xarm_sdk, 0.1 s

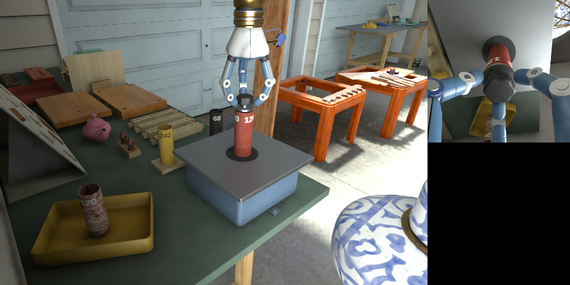R 476 104 145, 0 0 -100, -80 60 0, 42, tips 0 -29 146, 25 14 147, -25 14 146. Camera 39 538 357, 69 -55 -47, -62 -78 0
arm.set_servo_cartesian([475.7, 104.0, 145.1, 179.9, -0.1, -126.5])
arm.set_gripper_position(250)
arm.move_thumb(0.0, -29.1, 146.0)
arm.move_index(25.0, 14.5, 146.5)
arm.move_middle(-24.8, 14.2, 146.4)

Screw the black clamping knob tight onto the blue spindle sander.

arm.set_servo_cartesian([475.8, 104.0, 145.9, 179.9, -0.1, -127.0])
arm.set_gripper_position(211)
arm.move_thumb(0.0, -25.1, 146.0)
arm.move_index(21.0, 12.5, 146.5)
arm.move_middle(-20.8, 12.2, 146.4)
